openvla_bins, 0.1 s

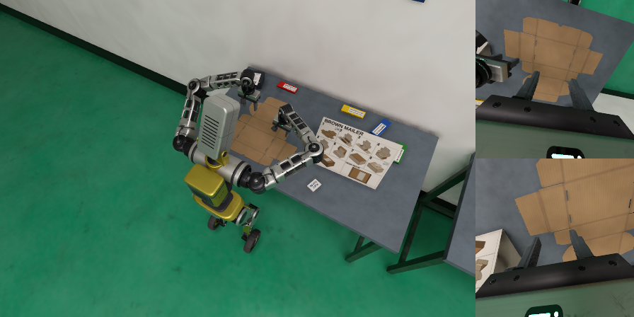R 259 -155 1538, 3 45 89, -85 -46 26, 57. L 68 -286 1418, 10 49 87, -84 -43 34, 59. Base. Camera 1459, -9 -48 -87

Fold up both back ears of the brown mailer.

131 126 136 128 128 128 115 126 125 147 127 129 128 117 128 128 128
